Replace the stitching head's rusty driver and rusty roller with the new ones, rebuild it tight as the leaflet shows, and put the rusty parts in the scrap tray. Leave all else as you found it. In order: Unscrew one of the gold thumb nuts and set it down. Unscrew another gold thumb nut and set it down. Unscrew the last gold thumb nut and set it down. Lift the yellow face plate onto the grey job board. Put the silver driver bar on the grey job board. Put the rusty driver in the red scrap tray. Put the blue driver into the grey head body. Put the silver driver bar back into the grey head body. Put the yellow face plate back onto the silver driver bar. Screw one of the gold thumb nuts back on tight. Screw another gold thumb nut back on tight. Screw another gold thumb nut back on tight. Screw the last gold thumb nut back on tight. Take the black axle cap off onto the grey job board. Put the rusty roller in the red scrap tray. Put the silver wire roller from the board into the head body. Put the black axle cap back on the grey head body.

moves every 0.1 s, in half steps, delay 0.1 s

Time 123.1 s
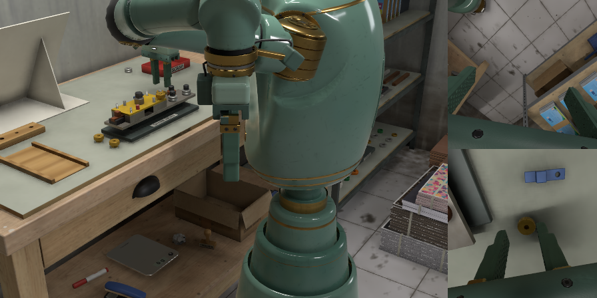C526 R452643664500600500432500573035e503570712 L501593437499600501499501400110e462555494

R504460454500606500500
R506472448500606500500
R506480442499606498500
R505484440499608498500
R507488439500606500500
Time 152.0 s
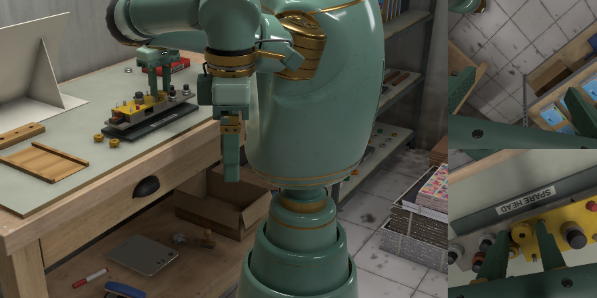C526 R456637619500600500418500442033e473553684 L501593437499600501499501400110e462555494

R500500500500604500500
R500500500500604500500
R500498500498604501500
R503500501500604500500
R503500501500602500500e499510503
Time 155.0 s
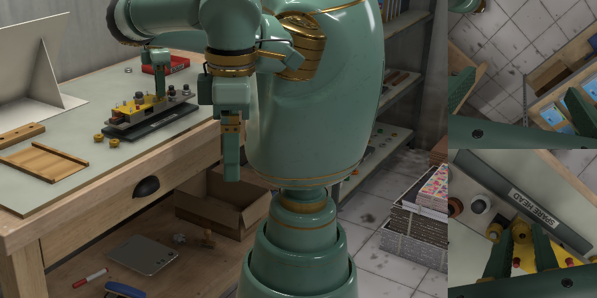C526 R456637619500600500543500410024e474549682 L501593437499600501499501400110e462555494

R499498498500438500500
R499500498500480500500
hold
hold
R502472495500506500500
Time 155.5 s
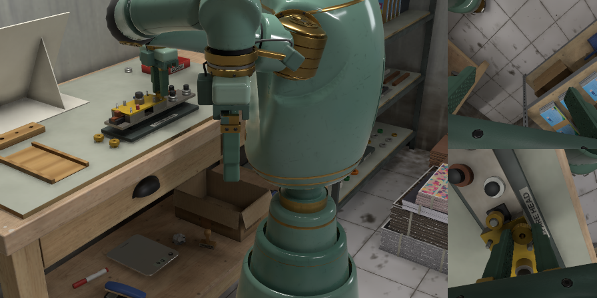C526 R456637619500600501566500425024e474548681 L501593437499600501499501400110e462555494

R506450488500518500500
R511460468498550501500
R519488451500584500500
R517510448500598500500e471506458
R514526456498600501500e471516458
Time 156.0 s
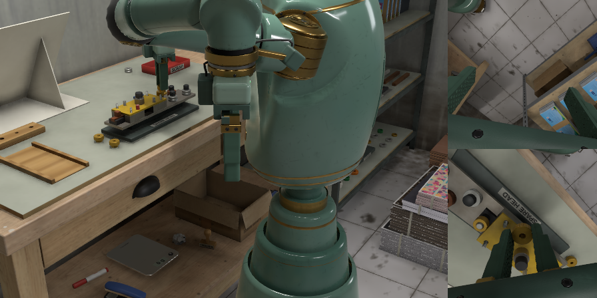C526 R459631610500600501518501402023e471545675 L501593436499600501499501400110e462555494

R512540465498600501500
R510550471498600501500
R510554475498600501500
R508558479498596501500
R506564484498574501500
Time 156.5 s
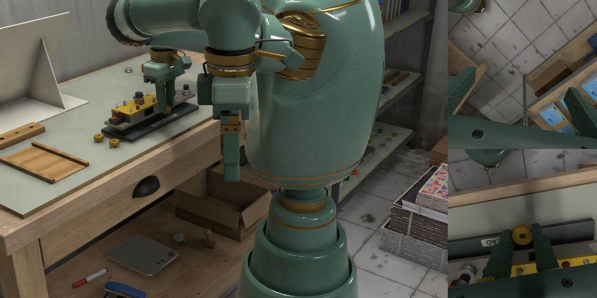C526 R462644602501600501432501426023e463556667 L501593436499600501499501400110e462555494

R504564489498548501500
R504546494498524501500
R502522499
R501508502
hold
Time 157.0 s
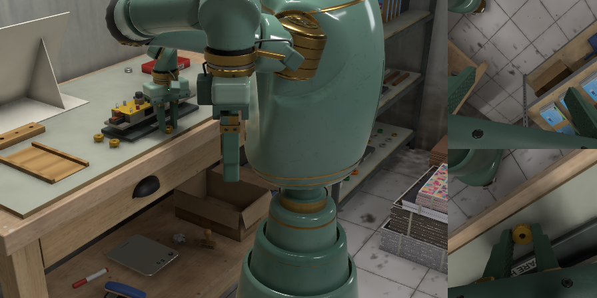C526 R462654601500600500418500443024e461564665 L502593436499600501499501400110e462555494

hold
hold
R500504500500500500515
R500504500500500500511
hold
R501498502
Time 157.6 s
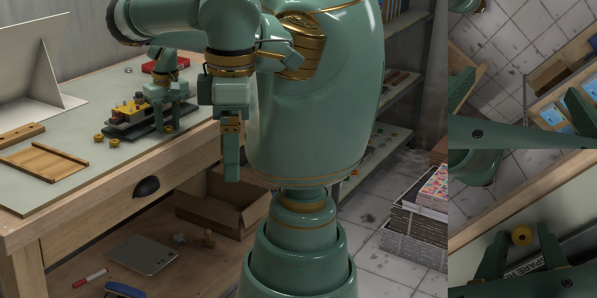C526 R462655601501600500417500444035e460565664 L501593437499600501499501400110e462555494

R501476502501494502500
R497440504500486500500
R494416505500474500500
R488408508500460500500
R474418515502448499503
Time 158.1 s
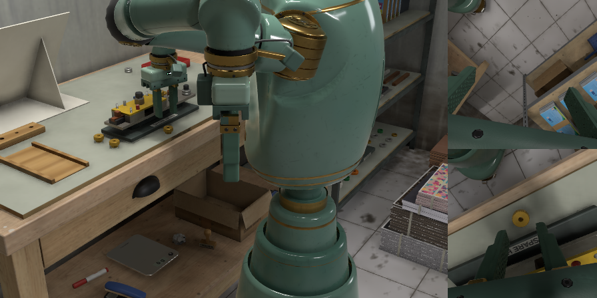C526 R460639602500600499430499429035e464554668 L501593437499600501499501400110e462555494

R454436524502440499500
R438458532500440500500
R428482539500444500500
R438496536502456499500
R463498520502476499500
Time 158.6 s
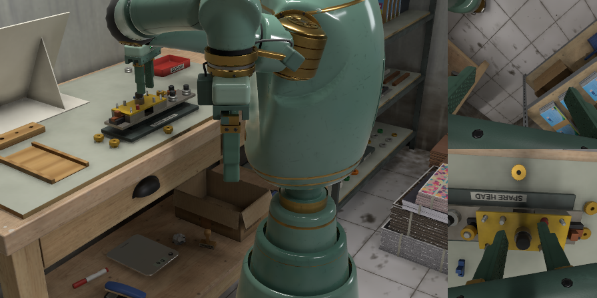C526 R445630610500600500473500404038e469548673 L501593437499600501499501400110e462555494

R486498507500490500500
hold
hold
hold
hold
R500518500
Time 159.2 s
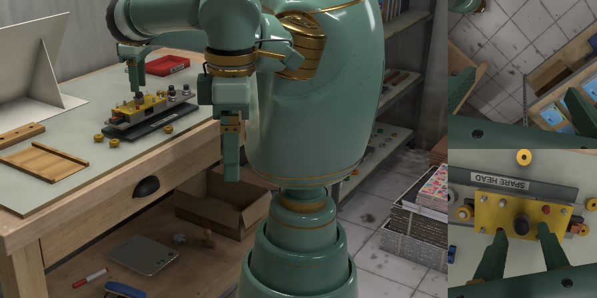C526 R443630611500600500477500403038e469548674 L501593437499600501499501400110e462555494

R501536502
R501542502
R500538500
R500526500
R501510502
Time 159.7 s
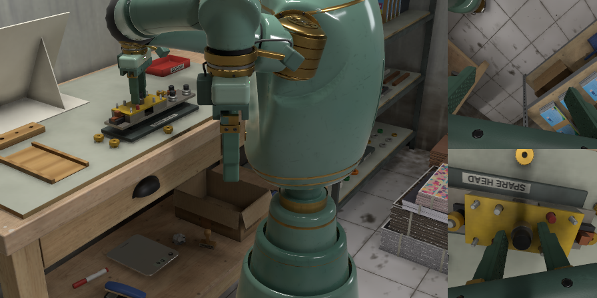C526 R443639611501600500477500403038e466554673 L501593437499600501499501400110e462555494

R501502502
hold
hold
R502500499501500502475
hold
R500498500500500500500
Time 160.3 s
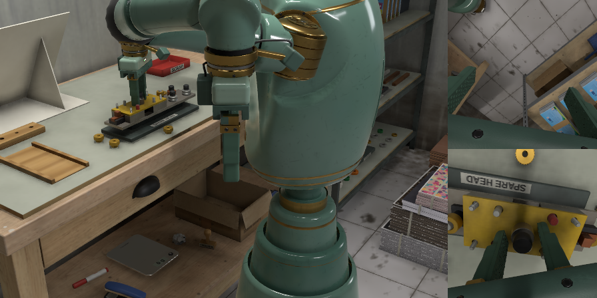C526 R443640611500600500477500403023e466554673 L501593437499600501499501400110e462555494

hold
hold
hold
hold
R501466502
R494440505
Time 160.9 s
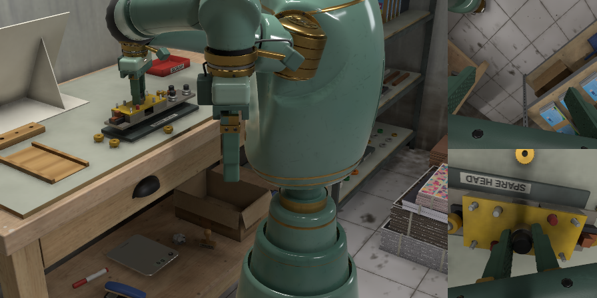C526 R442638612500600500477500403024e467553673 L501593437499600501499501400110e462555494

R466444525
R436472546
R420500556
R426526553500500500500
R444560540
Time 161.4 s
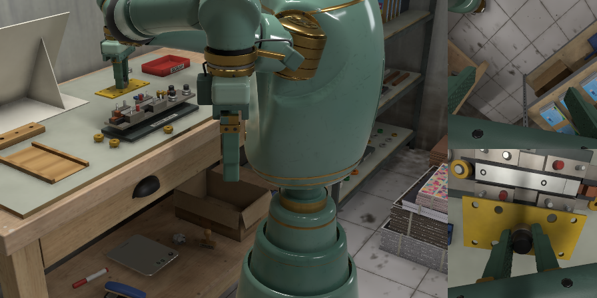C526 R427634623501600500477500403024e469553676 L501593437499600501499501400110e462555494

R465586523
R482590513
R490578507
R496550502
R502524499
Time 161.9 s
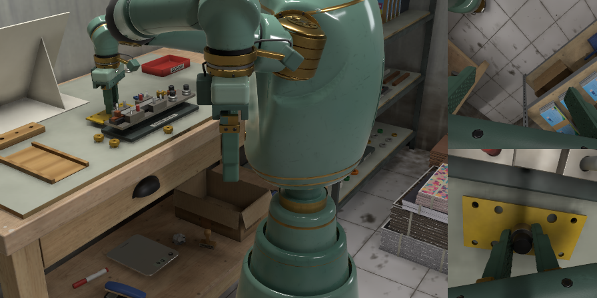C526 R421655627501600500477500403024e464566674 L501593437499600501499501400110e462555494

R504506498
hold
hold
R502502499500500500514
R502502499500500500513
hold
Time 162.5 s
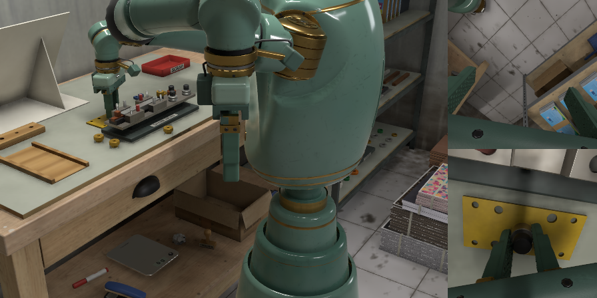C526 R421656626500600500477500403038e464566674 L501593437499600501499501400110e462555494

hold
R501492502
R503454501500506500500e509466505
R505418497500516500500
R512416492500548500500
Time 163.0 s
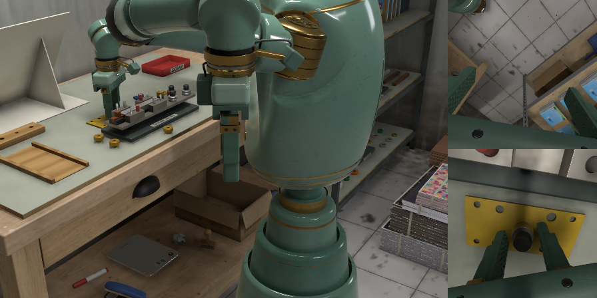C526 R421649626500600500474500403037e466560675 L501593437499600501499501400110e462555494

R520432486500580500493
R525448483499596498500
R530462479499600498500
R537478476500602500500
R542488471500600500500
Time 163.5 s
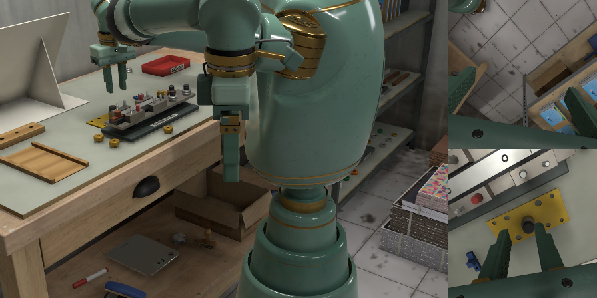C526 R428634622500600500413500450030e468554677 L501593437499600501499501400110e462555494

R545496470499600498500
R545500470500600500500
R547500469500598500500e498494490
R545500470500592500500e497498493
R530500479499562498500e497500493
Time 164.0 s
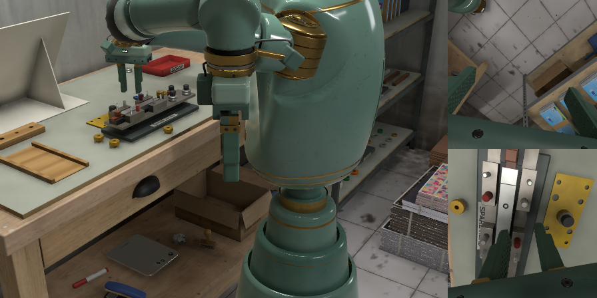C526 R440634614500600500408500539030e468553675 L501593437499600501499501400110e462555494

R514498491499532498500e499498498
R505500497500510500500e499500498
Re500500500
hold
hold
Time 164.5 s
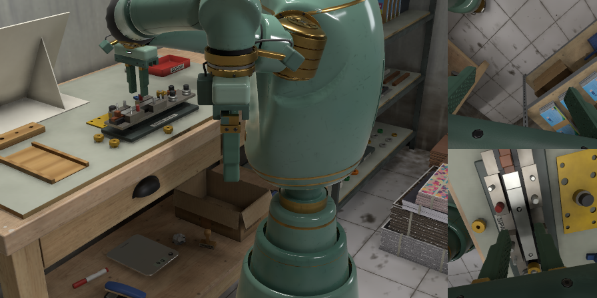C526 R443634611500600500419500558030e468553675 L501593437499600501499501400110e462556494

hold
hold
R501518502
R499538503
R501544502
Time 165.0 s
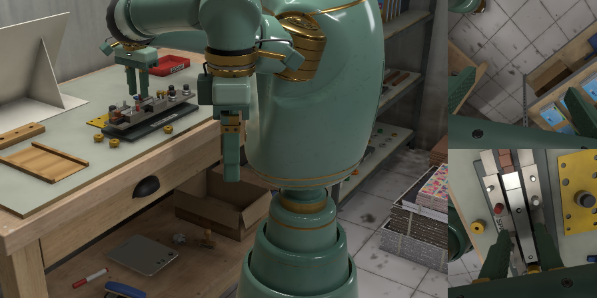C526 R443638612500600500419500558030e467555674 L501593436499600501499501400110e462555494

R500542500
R502526499
R500510500
hold
hold
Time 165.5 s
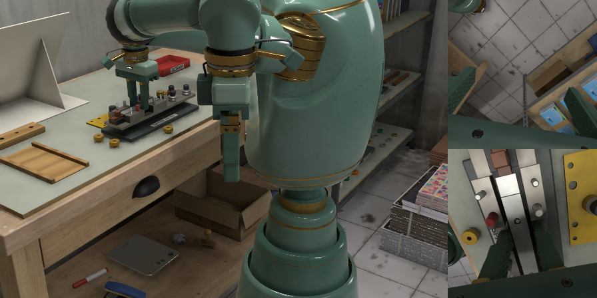C526 R442644612500600500418500558030e465559674 L501593436499600501499501400110e462555494

R502500499500500500479
hold
hold
hold
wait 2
R501470502
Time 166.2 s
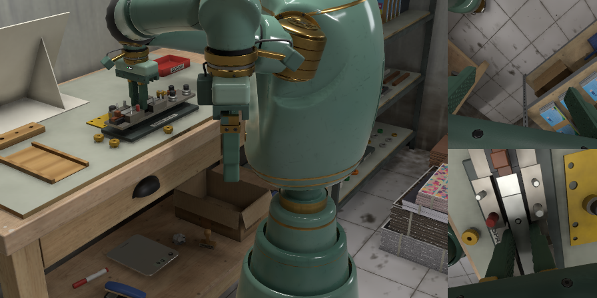C526 R443644611500600500419500558019e465559674 L501593437499600501499501400110e462555494

R497444499
R474444488
R448458474
R424478465
R412492460
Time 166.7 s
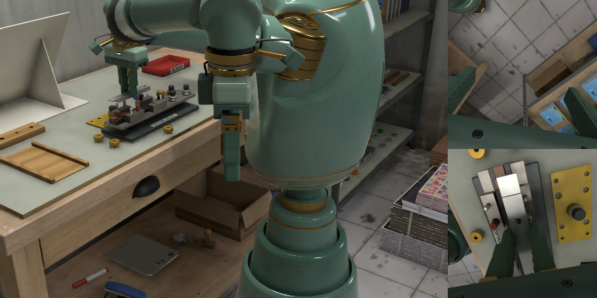C526 R432633607501600501419500558019e464555668 L501593436499600501499501400110e462555494

R410498459498500501500
R411500458
R415516461
R421536464
R436562473
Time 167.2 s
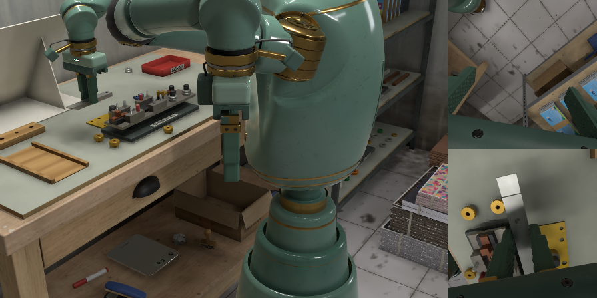C526 R409637596501600500419501558019e457563647 L501593436499600501499501400110e462555494

R450578479
R468580489
R484572494
R495548498
R498524501
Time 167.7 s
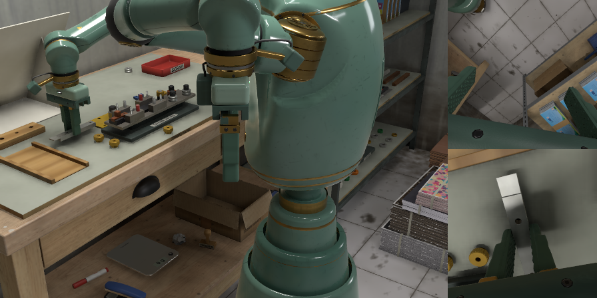C526 R401656593500600500418500558019e456578635 L501593436499600501499501400110e462555494

R501508502
R501502502500502500500
hold
hold
R502502499500500500514
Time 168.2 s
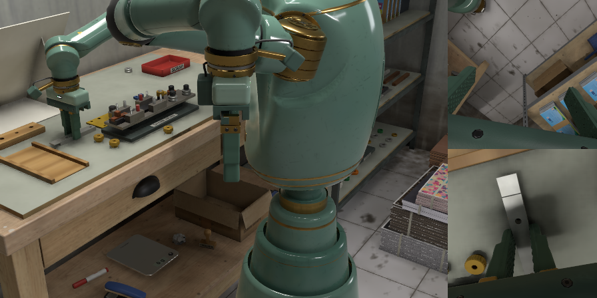C526 R401657593500600500419500559019e456579635 L501593436499600501499501400110e462555494

R502502499500500500511
hold
hold
R505478502
R514442502
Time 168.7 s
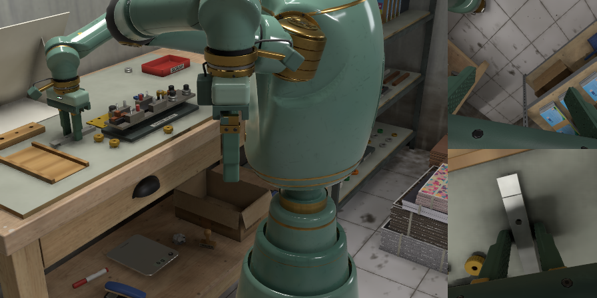C526 R401656593500600500419500559030e456578636 L501593436499600501499501400110e462555494

R530420503
R550420503
R566432504500498500495
R578444505
R585460506
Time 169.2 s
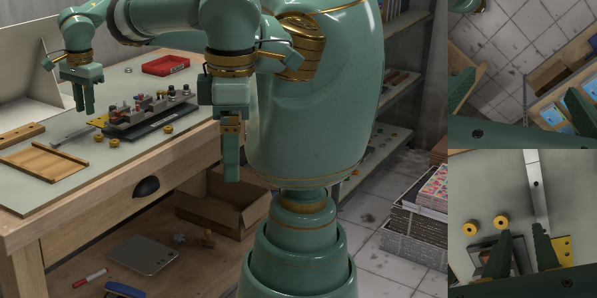C526 R415637594499600500419499558025e458561650 L501593436499600501499501400110e462555494

R592476507
R578488505
R546496503
R518500500
hold
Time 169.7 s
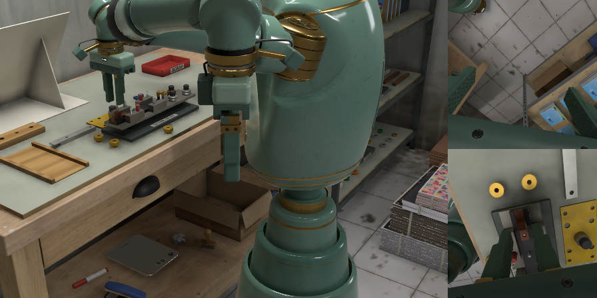C526 R430634595499600500419500558025e460556658 L501593437499600501499501400110e462555494

R503500501
hold
hold
R500514500
R500530500
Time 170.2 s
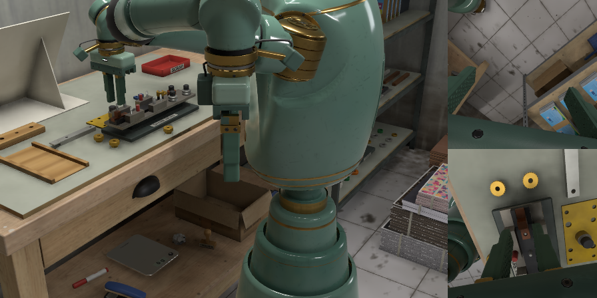C526 R430635595500600500419500558025e460557657 L501593436499600501499501400110e462555494

R502536499
R502532499
R500522500
R500510500
hold
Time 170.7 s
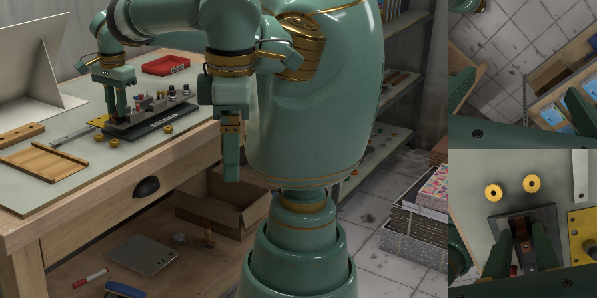C526 R430642595500600500419500558025e459561657 L501593436499600501499501400110e462555494

hold
R500498500500502500475
hold
hold
R503500501
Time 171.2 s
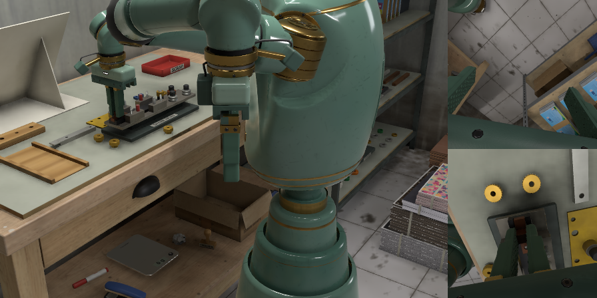C526 R431642595500600500419500559012e459561657 L501593436499600501499501400110e462555494

hold
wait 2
R500468500
R501442506
R506444535
R509464566
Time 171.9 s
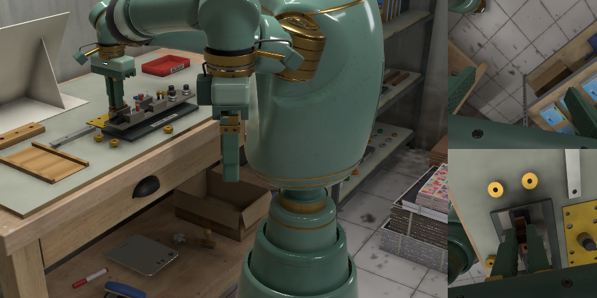C526 R431633598500600500419500559012e461556660 L501593436499600501499501400110e462555494

R510484591
R511494603e539486581
R512500605
R511504603
R512508605
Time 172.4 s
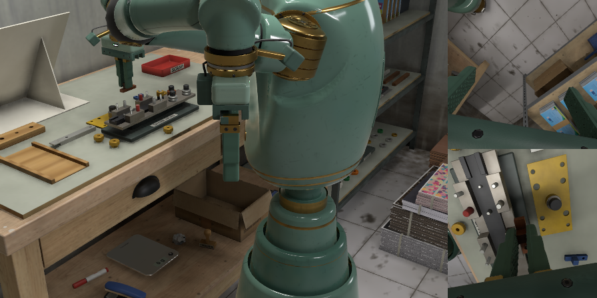C526 R434632624500600499419500559012e472553682 L502593436499600501499501400110e462555494

R512510605
R510510606
R512510605
R513510607e561526562
R510510606e560530556
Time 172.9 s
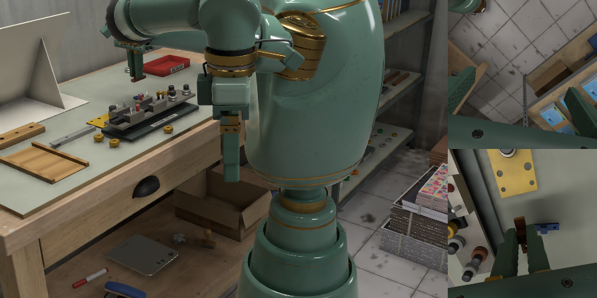C526 R437634652500600499419501559012e488558701 L501593436499600501499501400110e462555494

R510510606e559534549
R511510608e564534547
R511510608e559538541
R512512605
R512510605
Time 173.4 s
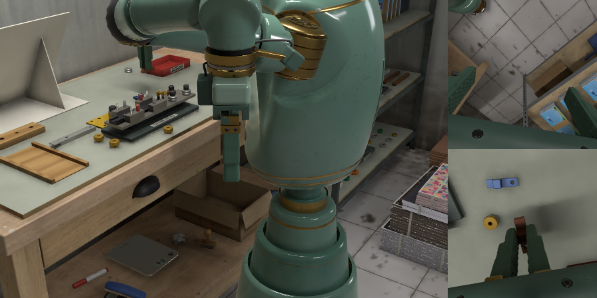C526 R440637681500600499419501559012e504567712 L501593437499600501499501400110e462555494

R510510606
R510510606
R510510606
R510510606501500502500
R510510606
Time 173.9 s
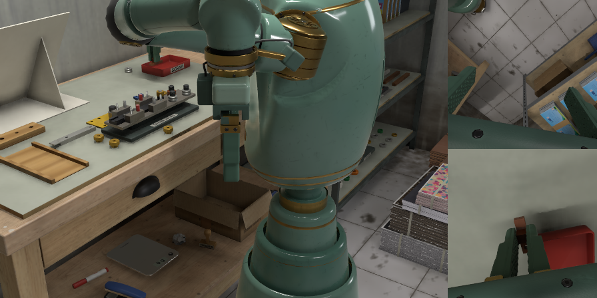C526 R443640709500600499419501559012e514572716 L501593437499600501499501400110e462555494

R512510605
R511508597
R507506561
R501500521
hold
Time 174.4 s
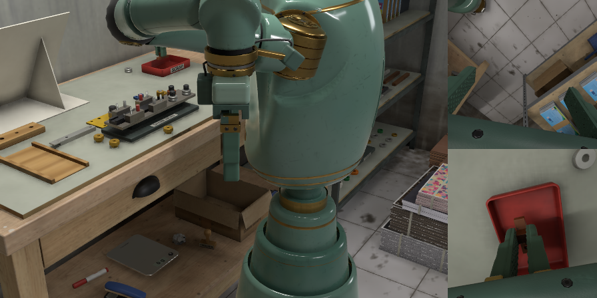C526 R445642728500600500419500559012e516573717 L501593437499600501499501400110e462555494

hold
hold
hold
R498500501
hold
hold
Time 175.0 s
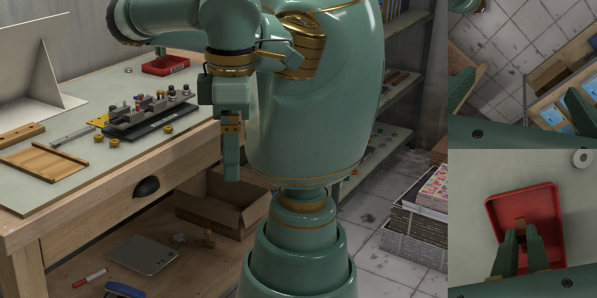C526 R445642728500600500419500559012e515573716 L501593437499600501499501400110e462555494

hold
R501516497
R501534497
R499542498
R499540498
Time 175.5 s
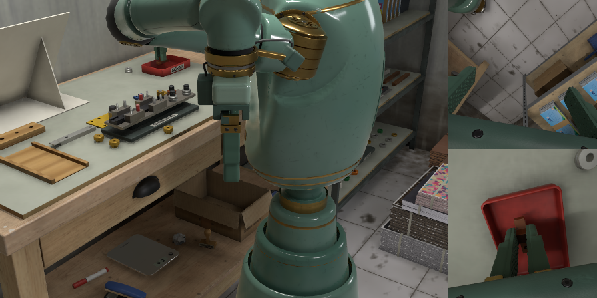C526 R445649728500600500419500559012e514574716 L501593437499600501499501400110e462555494

R500530500
R503520501
R502510499
hold
hold
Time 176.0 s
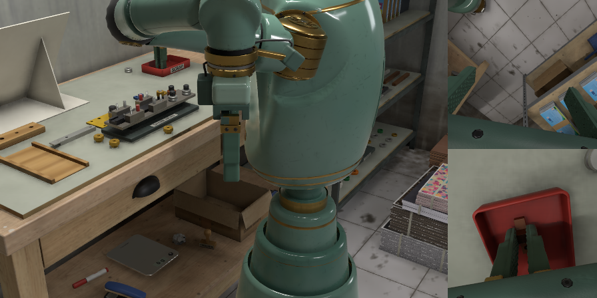C526 R445653728500600500419500559012e513575716 L501593436499600501499501400110e462555494

hold
R500502500500500500514
R501502502500500500513
hold
hold
R501478493500504500500
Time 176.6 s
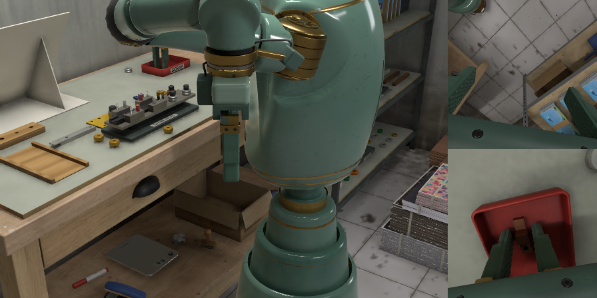C526 R445654728500600500419500559025e513575716 L501593437499600501499501400110e462555494

R499442485500510500500
R497438461500526500500
R492468428499552498500
R490494405499568498500
R488504401499572498500
